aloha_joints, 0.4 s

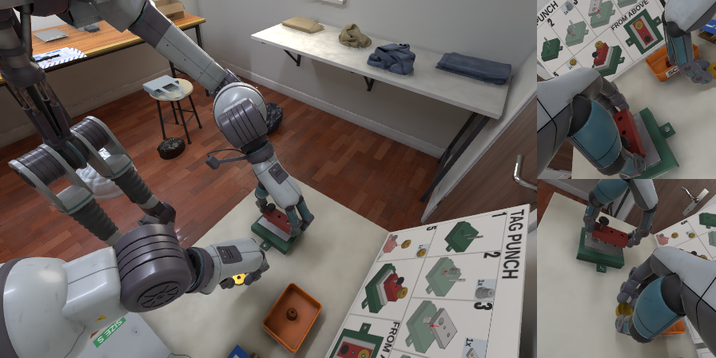R joints 66 53 -69 112 63 -51 4, 620 -127 66, 0 0 -100, 62 79 0, 17, tips 22 38 153, 34 77 154, 9 74 154. L joints 45 30 -45 116 19 -84 39, 639 46 74, 4 2 -100, -97 23 -3, 79, tips 22 -8 153, 30 -107 155, 6 -108 155. Torso joints 537. Base. Camera 750 -295 607, -26 62 -74, 91 42 3
[0.786, 0.515, -0.792, 2.029, 0.333, -1.464, 0.682, 0.66, 0.022, -0.008, 0.153, 0.030, -0.107, 0.155, 0.006, -0.108, 0.155, 1.154, 0.927, -1.213, 1.952, 1.106, -0.892, 0.070, 0.14, 0.022, 0.038, 0.153, 0.034, 0.077, 0.154, 0.009, 0.074, 0.154, 0.537, 0.000, 0.000, 0.000]

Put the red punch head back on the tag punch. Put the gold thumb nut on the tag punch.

[0.773, 0.514, -0.797, 2.017, 0.320, -1.445, 0.682, 0.54, 0.023, -0.025, 0.153, 0.030, -0.097, 0.155, 0.006, -0.102, 0.154, 1.154, 0.927, -1.213, 1.952, 1.106, -0.892, 0.070, 0.02, 0.024, 0.053, 0.149, 0.032, 0.068, 0.151, 0.008, 0.068, 0.152, 0.537, 0.000, 0.000, 0.000]
